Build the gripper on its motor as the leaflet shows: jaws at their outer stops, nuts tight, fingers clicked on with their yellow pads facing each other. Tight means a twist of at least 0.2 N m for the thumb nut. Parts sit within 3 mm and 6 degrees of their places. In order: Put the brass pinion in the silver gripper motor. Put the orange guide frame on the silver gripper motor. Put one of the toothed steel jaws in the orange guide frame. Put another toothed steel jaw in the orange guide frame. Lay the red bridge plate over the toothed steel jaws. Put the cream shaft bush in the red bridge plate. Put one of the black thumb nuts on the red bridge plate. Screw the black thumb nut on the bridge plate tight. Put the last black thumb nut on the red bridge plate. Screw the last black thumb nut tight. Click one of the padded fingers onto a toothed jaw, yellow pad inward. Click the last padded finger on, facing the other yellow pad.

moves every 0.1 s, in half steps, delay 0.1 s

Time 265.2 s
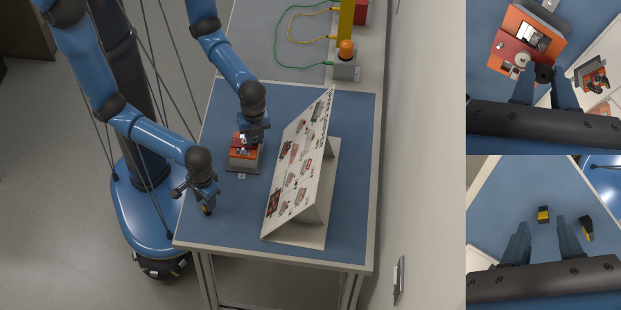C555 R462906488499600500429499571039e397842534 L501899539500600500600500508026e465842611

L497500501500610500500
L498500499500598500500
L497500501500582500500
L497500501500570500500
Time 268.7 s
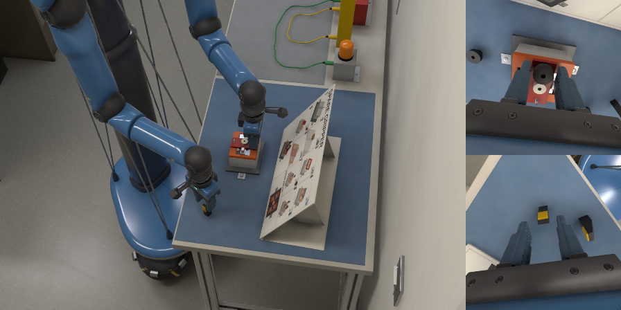C555 R462906488499600500429500571039e397842534 L501899539500600500482500402036e465842610

L499474502
L499464506500490500510
L500460513500472500500
L498468521500456500500
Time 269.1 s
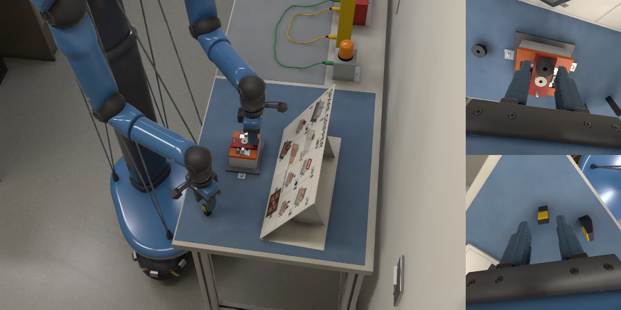C555 R462906488499600500429500571039e397842534 L501893540500600500488500401036e465842611

L497480528500444500500
L497490532500440500500
L500496531500440500500
L500502531500440500500
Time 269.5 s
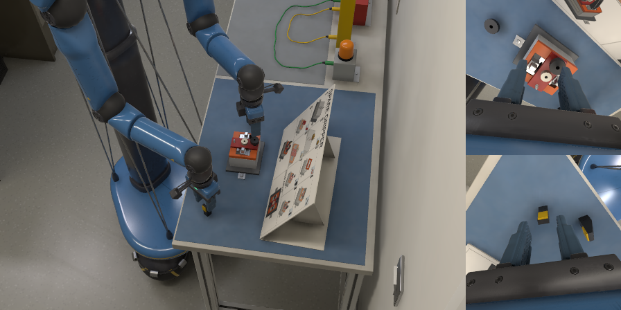C555 R462906488499600500429500571039e397842534 L500889546500600500530500405046e463842615

L498506530502440501500
L498510530502440501500
L498512530500440500500
L497514532500438500500
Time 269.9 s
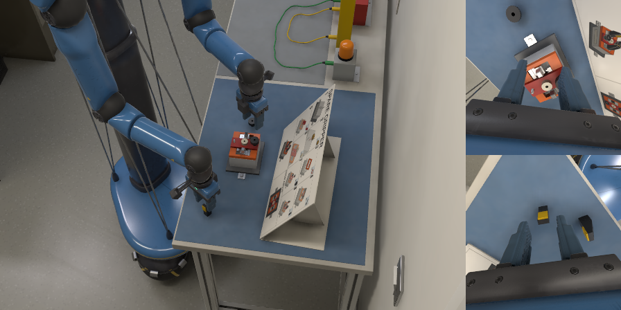C555 R462906488499600500429500571039e397842534 L500891553499600500569501428046e461843620

L500516531501438498500
L500520531501440498500
L498522530500440500500
L497526532500440500500
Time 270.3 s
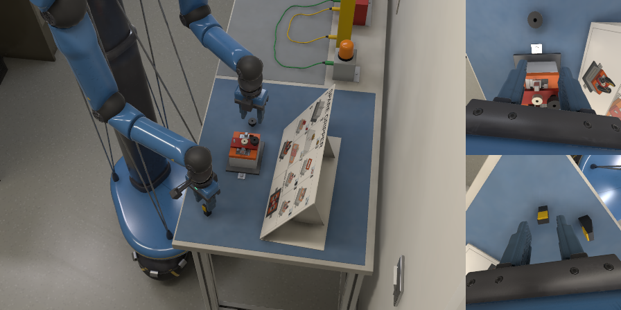C555 R462906488499600500429500571039e397842534 L499895560500600500595500467046e457843626

L498528530500440500500
L498530530500440500500
L497534532500438500500
L498538530500438500500
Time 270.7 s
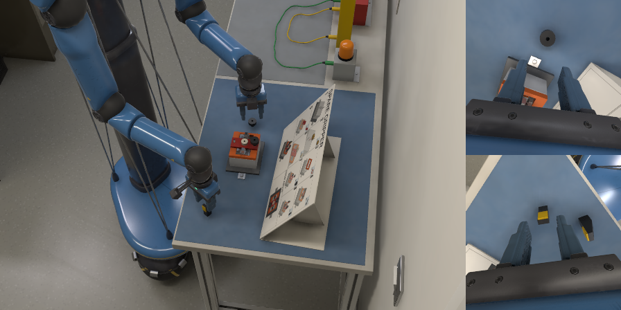C555 R462906488499600500429500571039e397842534 L499902567500600500599500513046e453842631

L500544531500440500500
L500546527498448499500
L499544520500464500500
L499532511500480500500
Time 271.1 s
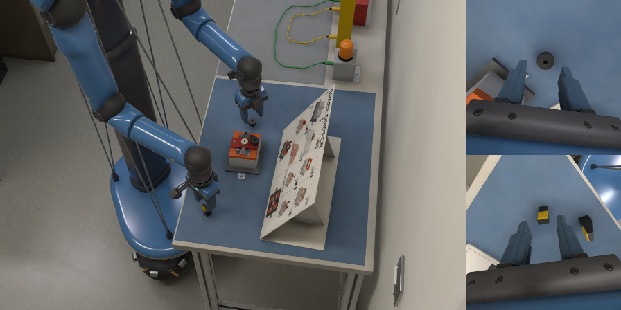C555 R462906488499600500429500571039e397842534 L499911573500600500585501553046e450841634

L501514503
hold
L500498500501500498500
hold
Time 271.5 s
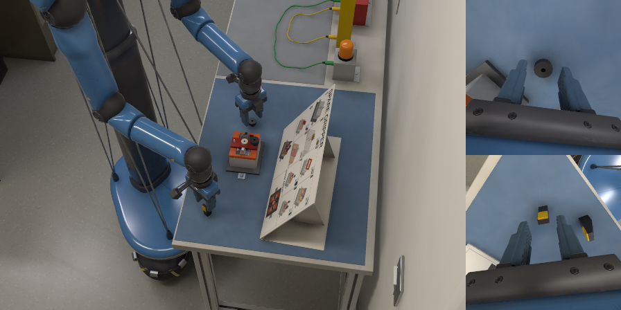C555 R462906488499600500429500571039e397842534 L499915574500600500582500558046e449841635

L498500499
hold
L500502500
L503506499499502502500
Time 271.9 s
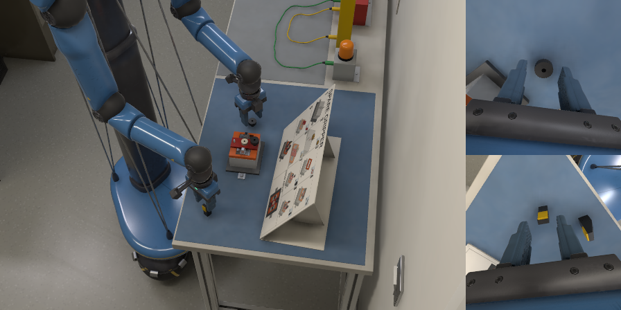C555 R462906488499600500429500571039e397842534 L499915574500600500582500558046e449841635

L503508499
L502508501
L499508502
L500508500
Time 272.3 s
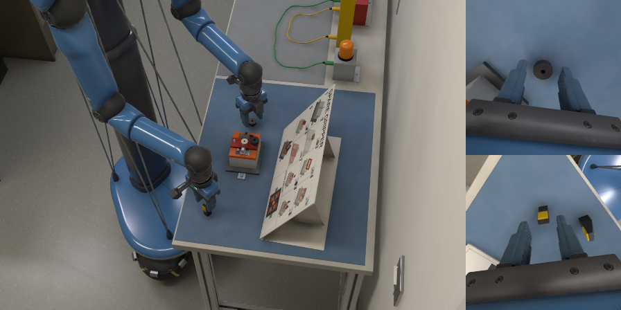C555 R462906488499600500429500571039e397842534 L499916574499600500582501557046e450841634

L500508500
L500508500
L500508500
hold
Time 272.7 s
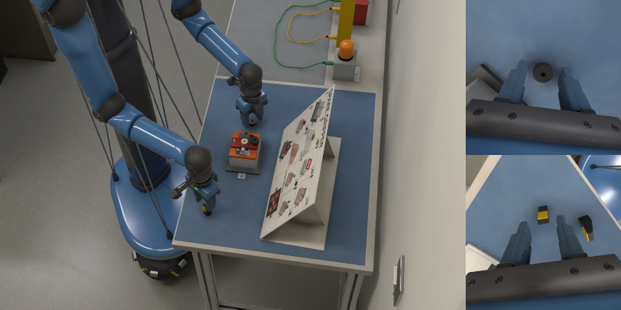C555 R462906488499600500429500571039e397842534 L499918574499600500582501557046e450841634

hold
L499498502500500500460
L499500502500500500460
L500500500500500500460
L500500500500500500460
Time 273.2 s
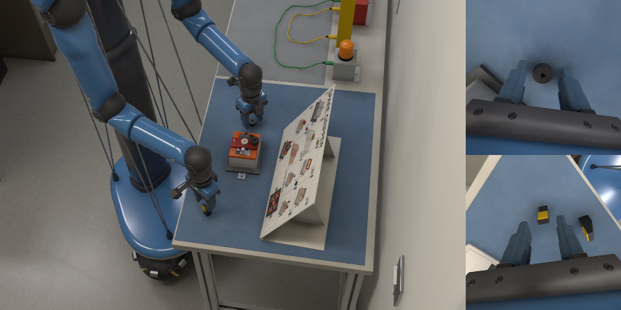C555 R462906488499600500429500571039e397842534 L499919574499600500582501557040e450841634

hold
hold
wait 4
L498482499
L497462494500496500500
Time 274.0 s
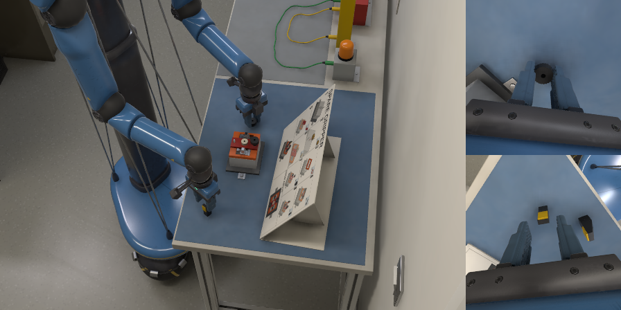C555 R462906488499600500429500571039e397842534 L499919574499600500582501557026e450841634

L491442482500482500500
L483426467500468500500
L479422453500458500500
L475428444500450500500
